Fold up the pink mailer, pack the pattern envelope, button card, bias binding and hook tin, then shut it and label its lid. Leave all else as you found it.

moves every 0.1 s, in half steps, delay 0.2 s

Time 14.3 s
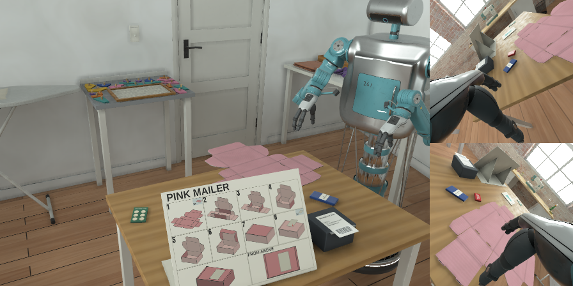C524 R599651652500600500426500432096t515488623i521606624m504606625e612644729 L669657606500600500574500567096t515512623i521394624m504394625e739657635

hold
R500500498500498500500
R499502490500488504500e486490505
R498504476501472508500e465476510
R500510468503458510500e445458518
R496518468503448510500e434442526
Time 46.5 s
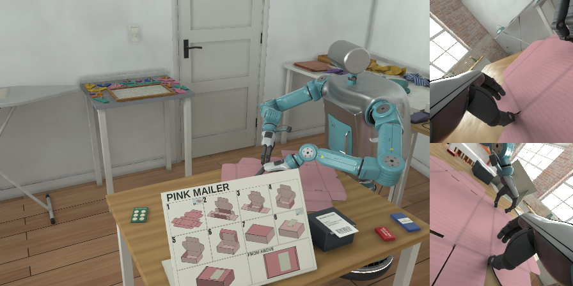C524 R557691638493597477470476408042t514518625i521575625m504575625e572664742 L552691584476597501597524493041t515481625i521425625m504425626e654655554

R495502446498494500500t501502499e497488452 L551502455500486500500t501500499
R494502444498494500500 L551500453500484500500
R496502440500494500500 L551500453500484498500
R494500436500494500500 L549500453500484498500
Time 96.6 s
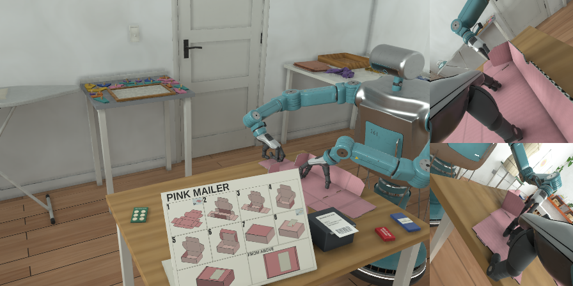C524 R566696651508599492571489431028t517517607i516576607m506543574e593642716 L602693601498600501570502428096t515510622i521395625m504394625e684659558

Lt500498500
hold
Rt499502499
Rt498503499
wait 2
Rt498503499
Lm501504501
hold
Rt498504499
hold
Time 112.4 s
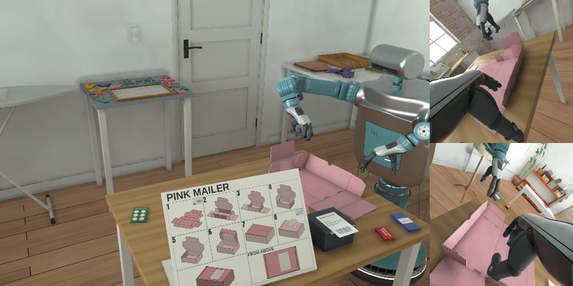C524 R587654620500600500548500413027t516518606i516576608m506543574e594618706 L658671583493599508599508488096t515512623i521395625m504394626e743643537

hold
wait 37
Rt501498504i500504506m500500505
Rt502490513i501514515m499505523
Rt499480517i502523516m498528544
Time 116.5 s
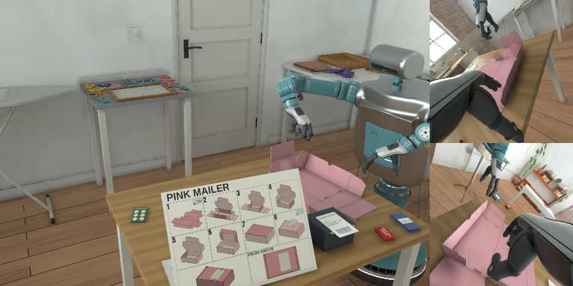C524 R587654620500600500548500413027t516518606i516576608m506543574e594618706 L659671583494599509599507488096t515512623i521395625m504394626e746642538

Rt496474512i503521510m498551544
Rt498480504i504511503m499557526
Rt500491500i503504500m500532509
Rt501496499i502503499m500518500
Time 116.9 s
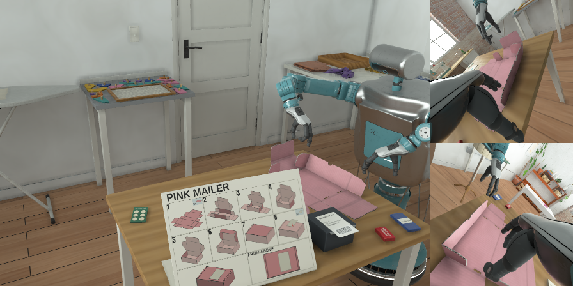C524 R587655620500600500548500413070t516499624i518600625m504567618e594618706 L659671583494599509599507488096t515512623i521395625m504394626e746642538

Ri501503499
hold
hold
Li499499499m500510500
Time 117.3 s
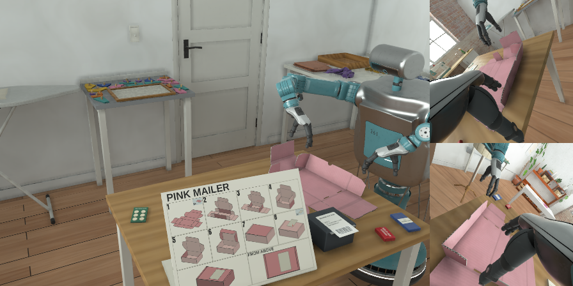C524 R587654620500600500548500413096t515488623i521605624m504604626e594618706 L659671583494599509599507488096t515512623i521395625m504394626e746642538

Li497499499m500539491
Li496499499m501557468
Li496497498m502548452
Lm502524460
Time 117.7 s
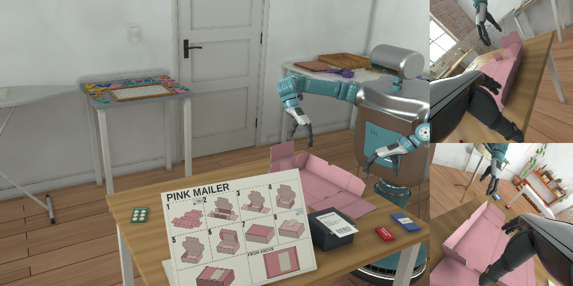C524 R587654620500600500548500413096t515488623i521606624m504606625e594618706 L659671583494599509599507488088t515512623i519398625m504420622e746642538

hold
Lm500502493
Lm500500497
hold
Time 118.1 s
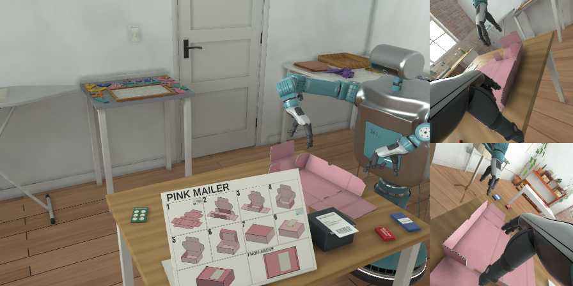C524 R587654620500600500548500413096t515488623i521606624m504606625e594618706 L659671583494599509599507488070t515512623i516399625m506456576e746642538

hold
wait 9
R523514476500504500500e501496486 Lt499495502i499500500
R543534451500508500500e504498474
R552554438500508500500 Lt500496501
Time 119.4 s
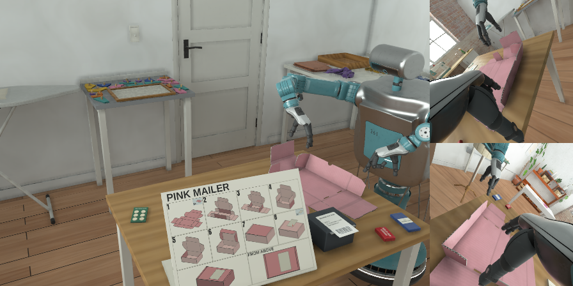C524 R588655620500600500548500412096t515488623i521606624m504606625e594618706 L659671583494599509599507488070t515512623i516399625m506456574e746642538

R548570441500508500500
R535588456
R522600472e501540480 L498506498
R511598489498502500500 L500532498
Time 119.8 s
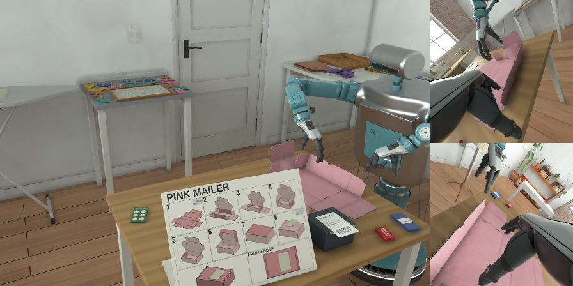C524 R598667607500600501543501410096t515488623i521606624m504606625e595620699 L659671583494599509599507488065t515507624i515399625m506456574e746642538

R504588498 L502562496
R500568500 L506576498
R498548500 L504570496500498500500
R500530500 L493542484500488502500
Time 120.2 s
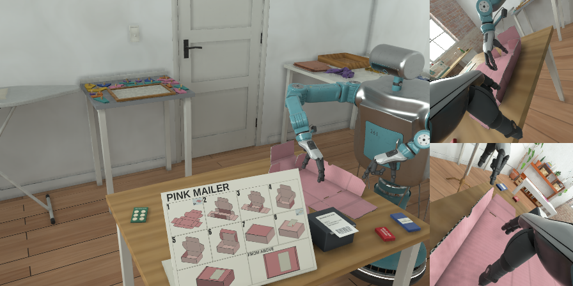C524 R600687605500600500542500409096t515488623i521606624m504606625e595629696 L659680582494599509599507488065t515508624i515399625m506456574e748644538

R500522502 L476516473502476506500
R500518502 L460504473506472506500
R500520502m500501500 L449502481508472503500
L441498494510472501500
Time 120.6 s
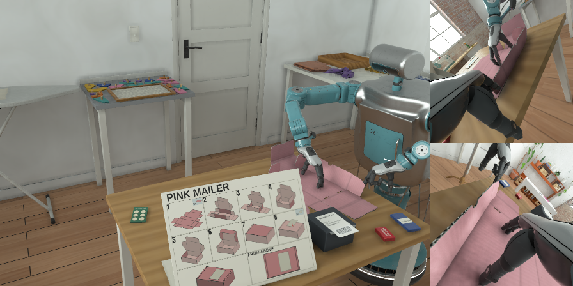C524 R600692605500600499542499409096t515488623i521606624m504606625e595634696 L656688579491599509600509499065t515508624i515399625m506456574e749647540

Rm500501501 L440496508510472501500i500499500
L445494524506470498500e414544506
L452490535502468494500
R500518502t499501500m500502501 L459486543497468490500i501498499
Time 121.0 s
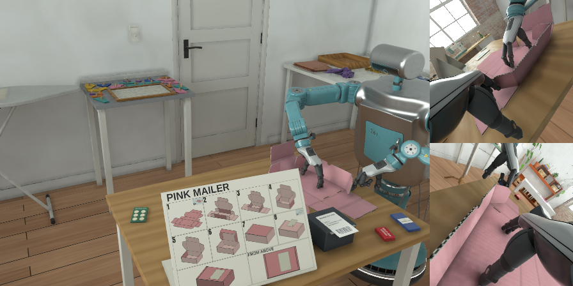C524 R600693605500600497542498409096t516487623i521606624m504606624e595635697 L644687579488598514597509520064t515508624i515400626m506456574e738656540

L465484548495468486500
L469488552489470485500
Rt499502500 L475492550485474485500e376494540
Rm499502502 L486496533489484491500i501498500e421486525
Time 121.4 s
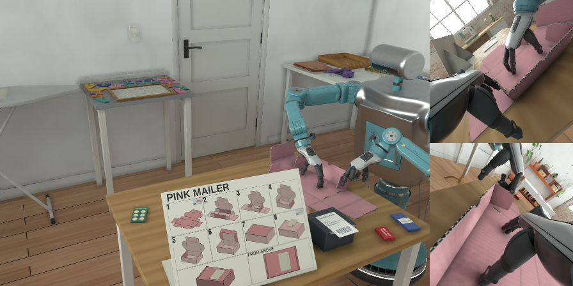C524 R600693605500600497542498409096t515487622i521606624m505606625e595635697 L636685588493599510590502543065t515507624i515399625m506456574e715663544

Rm499503502 Le471490510
Rt499503501 L500502500498500498500
Li500501500
L498502498i500502500
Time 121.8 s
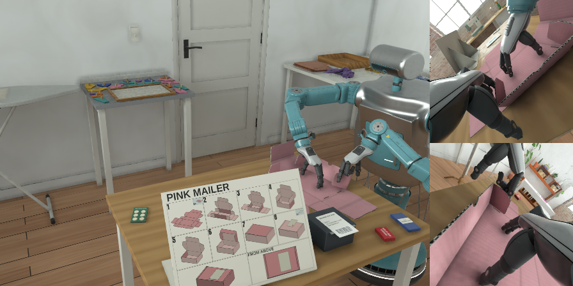C524 R600693605500600497542497409096t515488622i521606624m505606626e595635697 L634684594497600503586501552066t515507624i516397625m506456574e698662550

Rt500504501m498503500
Li500501500
L498502498
Rt501504500 L498502496
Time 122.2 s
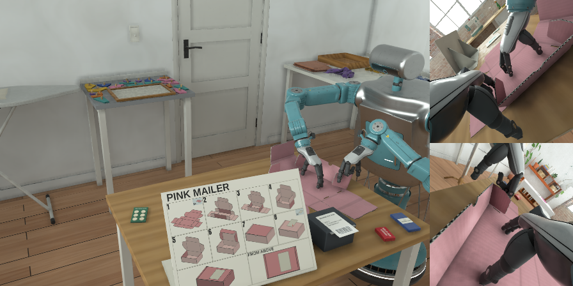C524 R600693605500600497542497409096t515489623i521606624m504606626e595635697 L634684594498600502586501551065t515507624i516399625m506456574e698662550

hold
Rm499503500 L498502498
Li500501500
hold
Rm498503500 Li500502501
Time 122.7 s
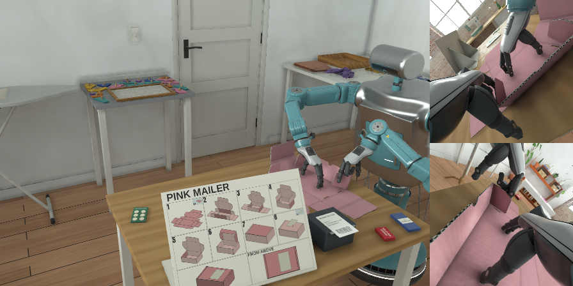C524 R600693605500600497542498409096t515490622i521606624m504607625e595635697 L634684593498600502586501551065t515507624i515400625m506456574e698662550

Lt500498500i500504502
R502518500506500500500 L492502503500498500500t500492500i500510501
L482502507500496498500t500489499i500512496e478490507
L479504511498494498500t500488494i500509496e471484510
Rt501502501 L477502512498494498500t499487486i500508489e469482512
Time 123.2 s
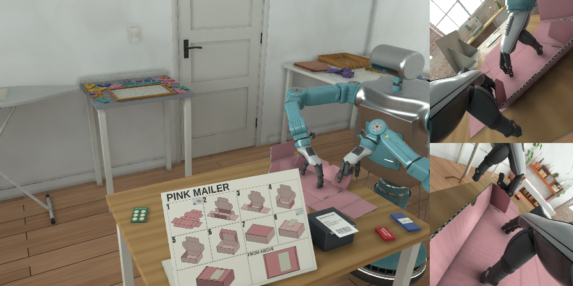C524 R600693605500600498542498409096t515490622i521606624m504607625e595635697 L633684594498600502585501552056t516503624i515406626m506456574e697662550

L477504512498494498500t500488484i501510485e469484512
L477504512498494498500t501490488i501510487e469484512
R500518500 L482504507498496498500t502489494i502510493e479490509
Lt500495499i501510498
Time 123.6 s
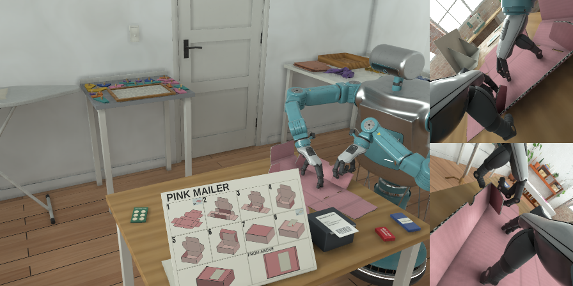C524 R600693605500600498542498409096t515490623i521606624m504606625e595635696 L628684597499600500583500556032t516486610i516421612m506456574e691658553

Rt502502500 Lt499504501i501510499
Rm499503501 Lt499506502i501513500
Lt500498498i500501499
Lt501490497i501503498m500501498
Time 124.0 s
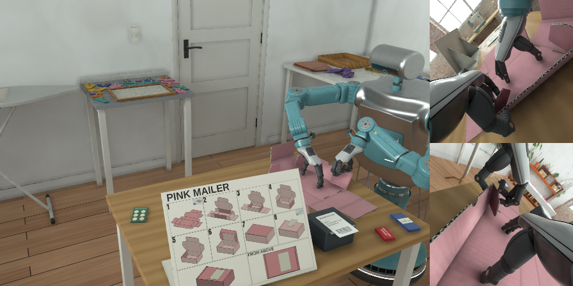C524 R600693605500600498542498409096t515490623i521606624m504606625e595635696 L627685597500600500582500557024t516483608i517432608m506456574e688657554

Lt501488496i501502496m500500497
Lt501494499i501503498m500500497
Lt501495499i501506498m500500497
Lt501496500m500500497
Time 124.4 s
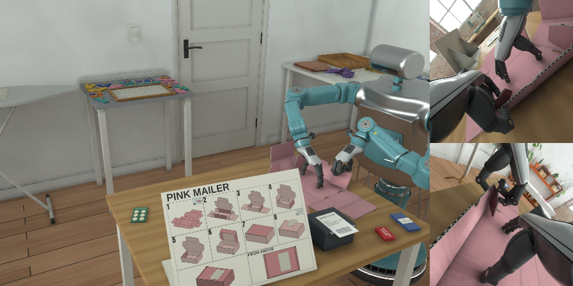C524 R600692605500600497542498409096t516491622i521606624m504606626e595635697 L627685597500600500582500557015t516476606i518436606m506456572e688657554

Lt501495499i501506499m500500497
Lt501494499i501505500m500500497
Lt501494499i501506500m500500497
Rt501502501m499503500 Lt500494499i500505499m500500497
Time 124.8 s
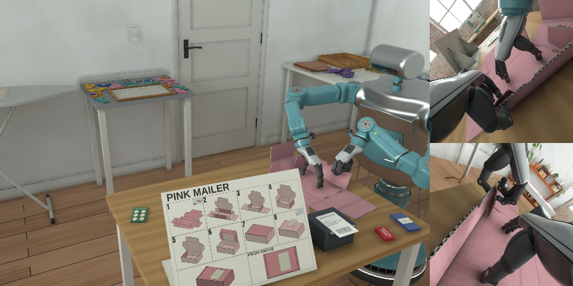C524 R600692605500600497542498409096t516491622i521606624m504606626e595635697 L627685597500600500582500557008t517472606i519441605m506456568e688657554

Li500505499
L498492498t500499500i500501500m501500500e496486496
L498478498t500503501i500498500m500500502e493468492
Rm498503500 L498462498t500504500i500497500e489452489
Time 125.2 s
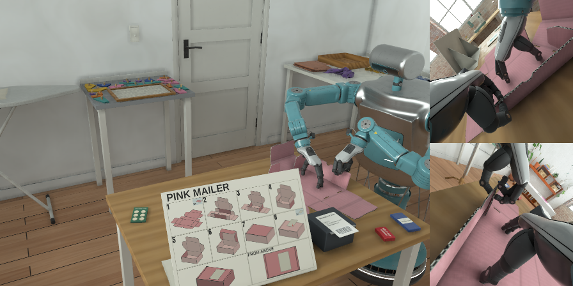C524 R600692605500600498542498409096t516490623i521606624m504606625e595635697 L627684597500600500582500557001t517467606i519445606m506456565e688657554

L498452498t500504501i500496500e489442489
Rm498503500 L493462484500510500500t500504500i500493500m500500501e509456479
L486480463500526502500t499509500i498487501m500500504e538476467
L483492449500534504500t498512501i497484502m500500505
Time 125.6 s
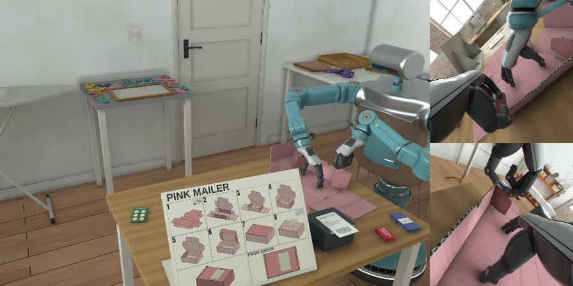C524 R600693605500600498542498409096t516491623i521606624m504606625e595635696 L627676597499600499583501556007t517471606i519442606m506456567e686648552

L483494447498536506500t498508500m500500505
L483496447498538506500i499493501m500500504
L481498447498538504500t501501499e555506476
L479498447500536504500
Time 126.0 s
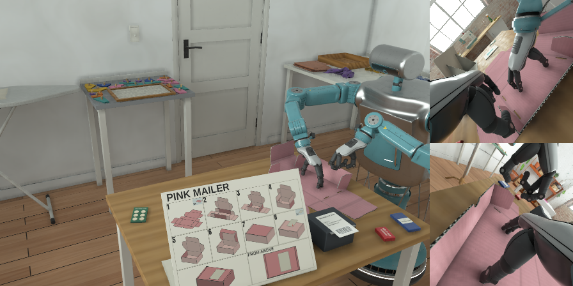C524 R600693605500600498542498409096t516491623i521606624m504606625e595635696 L623674587496600499594504535026t515482607i516426608m506456572e696645545

L479500447500536504500
L479504447500536506500
L477506449500538506500
L475508450498538504500
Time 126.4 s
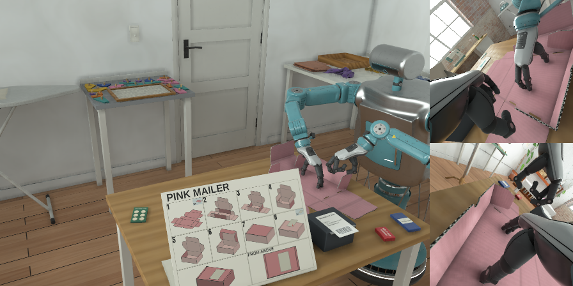C524 R600693605500600498542498409096t516491623i521606624m504606625e595635696 L619673576493600500599507508027t516483606i517424608m506456574e705645541

L475510450498536502500
Rm499504500 L473514452500536502500
L471518452500536504500
L469522452500538504500
